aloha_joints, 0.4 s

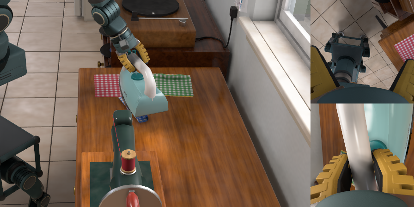R joints 7 14 -46 131 37 -11 31, 338 -549 187, 28 -46 -84, -79 39 -48, 26. L joints -34 42 -2 86 -17 64 42, 530 -85 302, 0 0 -100, 0 -100 0, 87. Torso joints 97. Camera -801 -1475 978, 68 50 -54, 62 -78 6
[-0.597, 0.741, -0.032, 1.499, -0.303, 1.115, 0.735, 1.00, 0.119, 0.236, -0.802, 2.294, 0.645, -0.200, 0.536, 0.30, 0.097]

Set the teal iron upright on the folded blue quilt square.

[-0.597, 0.738, -0.032, 1.504, -0.303, 1.112, 0.735, 1.00, 0.056, 0.239, -0.831, 2.331, 0.700, -0.235, 0.517, 0.04, 0.097]
